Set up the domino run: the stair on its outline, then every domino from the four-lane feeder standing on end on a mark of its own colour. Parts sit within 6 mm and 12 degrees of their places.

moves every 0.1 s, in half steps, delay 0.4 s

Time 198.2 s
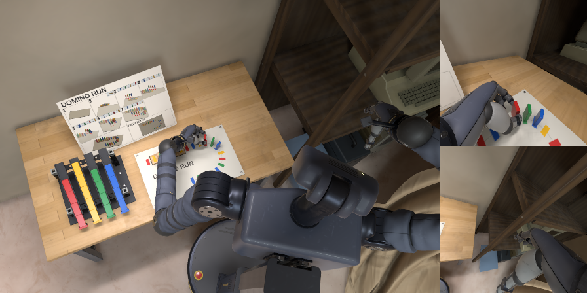C566 R627719366500600500517500598096t515488623i521606624m504606625r487607622l472604602e681667285 L514854411571571501502500400010t515470624i515435625m506455563r490457556l478458551e483804309

hold
hold
hold
Lt500495499i501505499
Lt499500500i500501500
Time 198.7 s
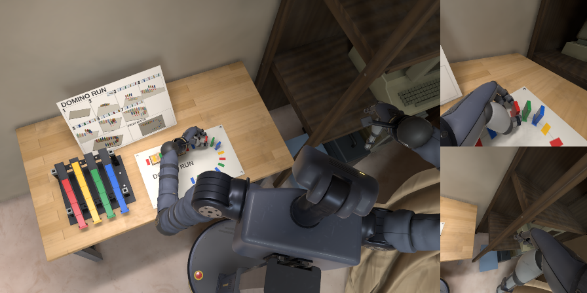C566 R628719366500600500517500598096t515488623i521606624m504606625r487607622l472604602e681667285 L516858411570571502503500400010t516470624i515435625m506455563r490457556l478458551e485805309

Lt500502500i500499500
Lt500503500i500497500
Lt500503500i500496500
Lt500507500i500494500m500501503r500501502l500501501
Lm500501506r500504504l500500503
Lm500500506r500501505l500501504
Lm500500506r500501503l501503504
Li500499500m500500505r500499504l501502505
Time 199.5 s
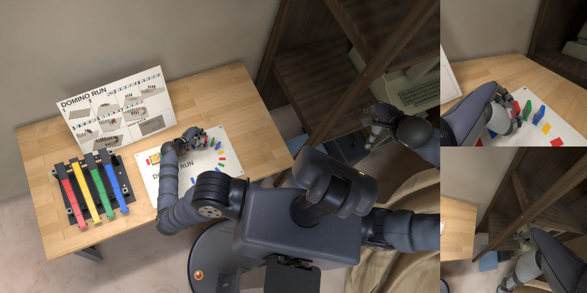C566 R627719366500600500517500598096t515488623i521606624m504606625r487607622l472604602e682667285 L515858411570571502503500400015t515474624i515431625m506456563r490457556l478458551e485805309

L497496501m500500504r500500504
L491490500m500500503
L479480497r500500502l500500502
L465468494l500500501
L451462483498496504500r500501501
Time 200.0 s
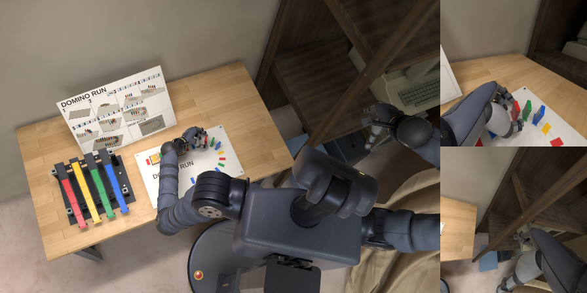C566 R627719366500600500517500598096t515488623i521606624m504606625r487607622l472604602e682667285 L515858411570571502503500400023t515479624i515427625m506457573r490459563l479461558e485804309

L440462463493488505500r500501501
L433466441485476508500
L428472423479464512500e481470411
L426478414475458515500e499470404
L425482411472456517500e516474410
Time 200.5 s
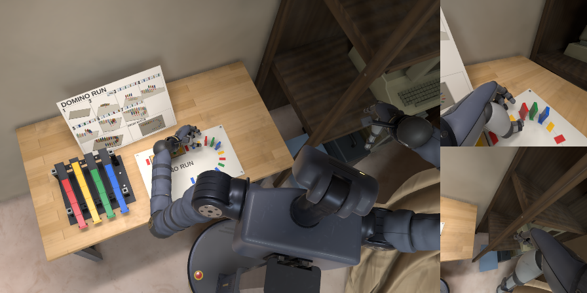C566 R627719366500600500517500598096t515488623i521606624m504606625r487607622l472604602e681667285 L504850407568573503507497400023t515479624i515427625m506457574r490460566l479461560e478800303

L425484411472454517500
L427488412472452517500
L425488411469452518500
L425488411469452518500
L424490413469454518500
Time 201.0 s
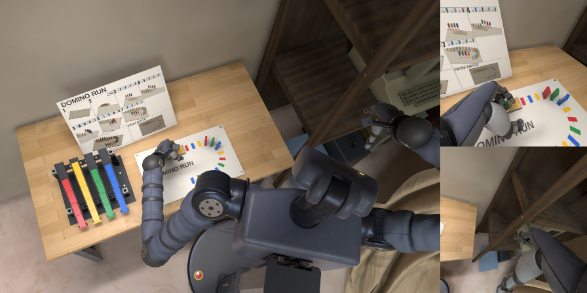C566 R627719366500600500517500598096t515488623i521606624m504606625r487607622l472604602e681667285 L484844384555583509546479413023t515479624i515427625m506457574r490460566l479461560e478793279

L421490415470454517500
L418490416470452517500
L419492419469452518500
L418492421469452518500
L415492424469452518500
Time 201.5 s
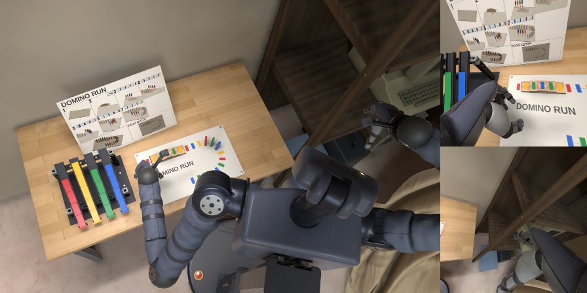C566 R628719366500600500517500598096t515488623i521606624m504606625r487607622l472604602e681667285 L462841360536593505581471450023t515479624i515427625m506457574r490460566l479461560e485789267

L411494426469454518500
L408496429470454517500
L406502433470454517500e462500528
L404508436470454517500e457498535
L410522448475460515500e459502540
